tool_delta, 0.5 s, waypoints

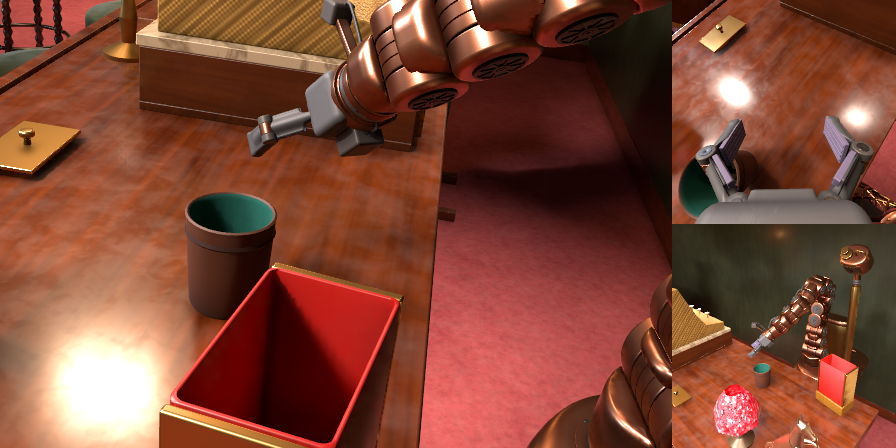R -2 339 809, -42 67 61, 85 6 52, 96. Camera 470, 5 47 88, 99 -11 0

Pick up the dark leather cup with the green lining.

R441436396541486449500
